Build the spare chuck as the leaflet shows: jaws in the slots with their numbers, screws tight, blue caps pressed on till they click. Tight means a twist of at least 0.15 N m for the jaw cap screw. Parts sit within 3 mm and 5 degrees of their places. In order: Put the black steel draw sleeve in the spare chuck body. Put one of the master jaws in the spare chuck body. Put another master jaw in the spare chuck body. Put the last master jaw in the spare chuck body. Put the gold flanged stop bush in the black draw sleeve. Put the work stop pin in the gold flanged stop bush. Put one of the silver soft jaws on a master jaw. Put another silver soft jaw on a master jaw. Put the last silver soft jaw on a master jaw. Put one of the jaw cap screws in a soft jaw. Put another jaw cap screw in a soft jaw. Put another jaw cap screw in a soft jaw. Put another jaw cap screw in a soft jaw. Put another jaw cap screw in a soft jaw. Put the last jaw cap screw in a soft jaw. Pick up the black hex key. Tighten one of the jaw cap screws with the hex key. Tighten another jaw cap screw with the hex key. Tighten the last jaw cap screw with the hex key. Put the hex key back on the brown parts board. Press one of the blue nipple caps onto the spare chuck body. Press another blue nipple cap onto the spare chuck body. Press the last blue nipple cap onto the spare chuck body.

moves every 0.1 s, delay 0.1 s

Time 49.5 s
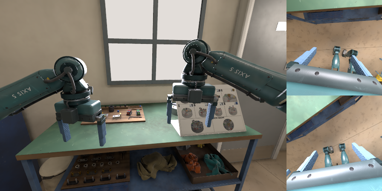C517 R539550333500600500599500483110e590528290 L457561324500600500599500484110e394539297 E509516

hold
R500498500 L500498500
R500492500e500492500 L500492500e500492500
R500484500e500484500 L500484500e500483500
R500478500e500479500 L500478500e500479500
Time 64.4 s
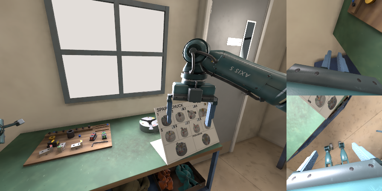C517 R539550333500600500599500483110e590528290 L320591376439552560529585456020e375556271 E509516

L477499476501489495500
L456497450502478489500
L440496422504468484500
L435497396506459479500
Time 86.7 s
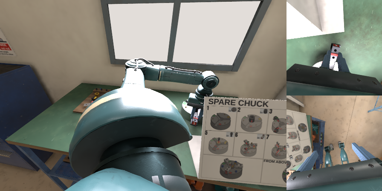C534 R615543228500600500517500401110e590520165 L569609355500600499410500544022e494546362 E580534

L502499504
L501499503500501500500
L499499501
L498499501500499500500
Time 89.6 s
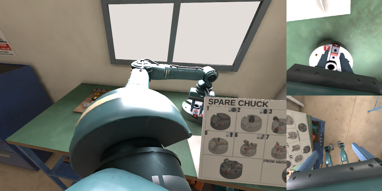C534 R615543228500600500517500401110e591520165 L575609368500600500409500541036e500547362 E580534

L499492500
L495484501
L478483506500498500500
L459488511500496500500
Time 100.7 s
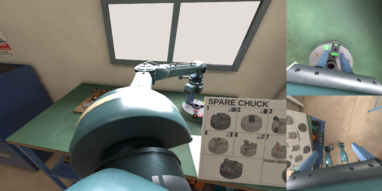C534 R615543228500600500517500401110e591520165 L574607390499600499581501559036e504550362 E580534

L468485504501516500500
L450490506500524500500
L441497507499528500500
L438501507500529500500
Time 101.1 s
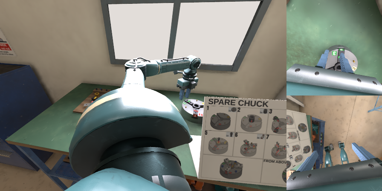C534 R615543228500600500517500401110e591520165 L558602392500600500594500535036e486543361 E580534

L437502507500530500500e449479487
L436502507500531501500e453484484
L437502508500531500500
L437502507500530500500
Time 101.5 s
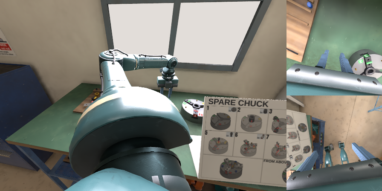C534 R615543228500600500517500401110e591520165 L530603395500600500599500490036e464535354 E580534

L437502507500530501500
L437502508500531501500
L437502508500531500500
L437502508500531500500
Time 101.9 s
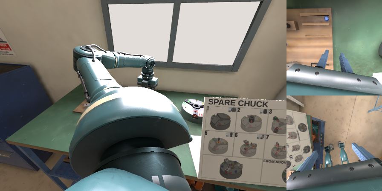C534 R615543228500600500517500401110e591520165 L502603399500600500584500446036e449530344 E580534

L437502507500531501500e476503479
L437502507500530501500e479506481
L437502508500530501500e483507484
L437502508501531501500
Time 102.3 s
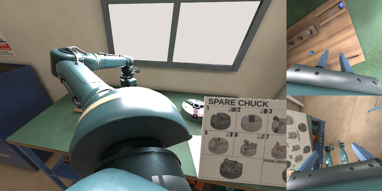C534 R615543228500600500517500401110e591520165 L474604402500600500552500414036e440532336 E580534

L437503507501531500500
L437503507500531500500
L437502508500531501500
L439502508501530501500
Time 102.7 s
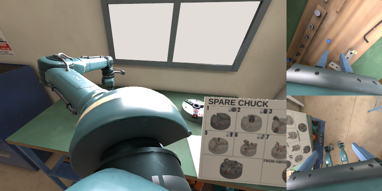C534 R615543228500600500517500401110e591520165 L446605406501600500508500400036e436537332 E580534

L442502507501529501500
L452503506500524501500
L468505505500516501500
L483505503500509501500
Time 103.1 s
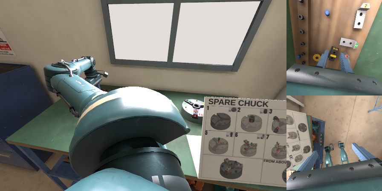C534 R615543228500600500517500401110e591520165 L423606409501600500470500405036e439543336 E580534

L494504502501504501500
hold
L500501501
hold
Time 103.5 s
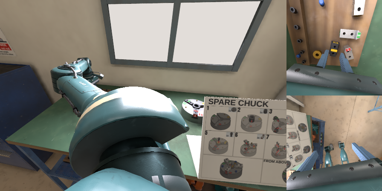C534 R615543228500600500517500401110e591520165 L420608409500600500464500407036e439544337 E580534

hold
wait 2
L501505500
L502511501
L502514501
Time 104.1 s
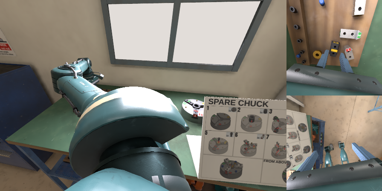C534 R615543228500600500517500401110e591520165 L420609409500600500465500406036e439545337 E580534

L500513500
L499508500
L500503500
hold
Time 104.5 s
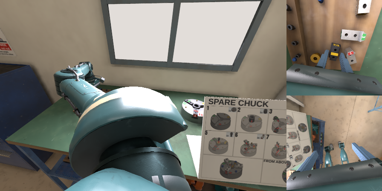C534 R615543228500600500517500401110e591520165 L421614410500600500465500407036e440547337 E580534

hold
hold
Le500504501
Re501502501 Le499512499
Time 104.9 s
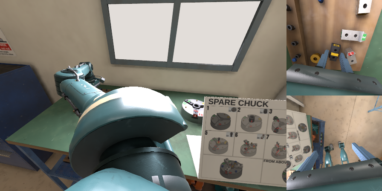C534 R615543228500600500517500401110e591520165 L421614410500600500464500407036e440548337 E580534

Le499516499
Le501519499
L500500500e502516500
Le504517501
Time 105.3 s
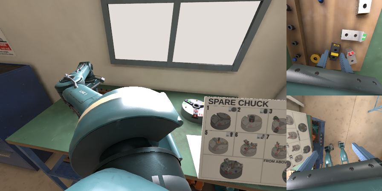C534 R615543228500600500517500401110e591521165 L421613410500600501465501406036e440555336 E580534

Le505517502
Le505513503
hold
hold
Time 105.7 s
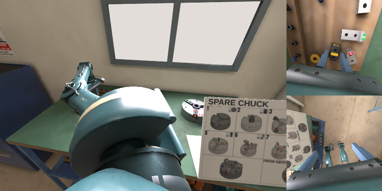C534 R615543228500600500517500401110e591521165 L421614409500600500465501406036e442561337 E580534

hold
L500500500500500500477
hold
hold
hold
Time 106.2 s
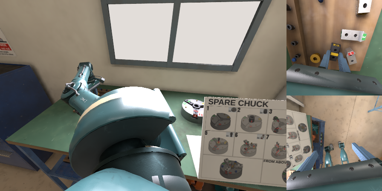C534 R615543228500600500517500401110e591521165 L420614409500600500465500406022e442560337 E580534

hold
hold
L500496500
L500488500
L507476499500499500500e497497499
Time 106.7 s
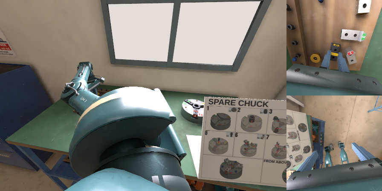C534 R615543228500600500517500401110e591521165 L421612409500600500465500406022e442559337 E580534

L519465497e493496494
L534467495500498500500e492500492
L549479493499496500500
L558488493500496500500e497507495
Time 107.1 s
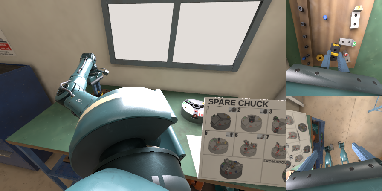C534 R615543228500600500517500401110e591521165 L435599408500600500468500405022e439561334 E580534

L561491492500496500500e494493495
L561492491499496499500e495482499
L561492491499496499500e499479504
L562492492500496499500e505485510
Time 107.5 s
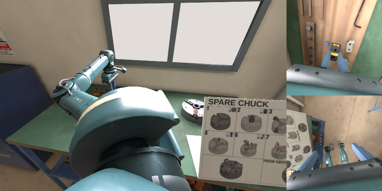C534 R615543228500600500517500401110e591521165 L461596404499600500474500403022e437555333 E580534

L562492492500495499500e509483514
L562492492499495499500e513487516
L561492491499496499500
L561492492500496499500
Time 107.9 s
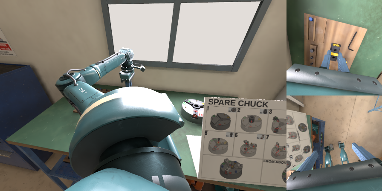C534 R615543228500600500517500401110e591521165 L488593400500600500481500402022e443551340 E580534

L561491492500496500500
L561491492500496500500
L560491492500496500500e534497524
L560492492500496499500
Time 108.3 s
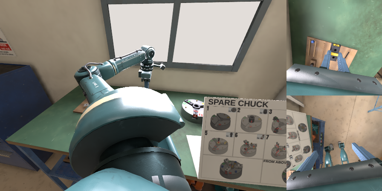C534 R615543228500600500517500401110e591521165 L514590396499600500487500401022e456548350 E580534

L560491492500496499500
L560491492500496500500
L560491492500496500500
L560492492500495500500
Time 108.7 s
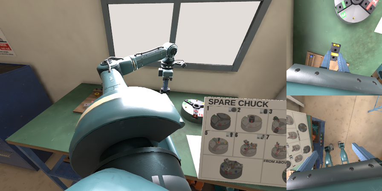C534 R615543228500600500517500401110e591521165 L541586393499600500493500400022e475545359 E580534

L560492492500495500500
L560491492500496499500
L560491492500496499500
L559492492500496500500e556489497
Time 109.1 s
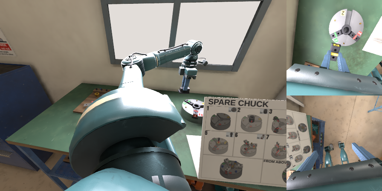C534 R615543228500600500517500401110e591521165 L567583389499600499500499400022e498542362 E580534

L560491492501496500500e559488493
L561489493501496499500e561488487
L560492492500496499500e564489480
L555498493500496500500e562492473
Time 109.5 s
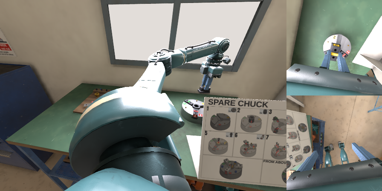C534 R615543228500600500517500401110e591521165 L594580385499600499507499400022e526537356 E580534

L546508495501497500500e554499470
L536521496501498499500
L520539499
L506552501501500500500
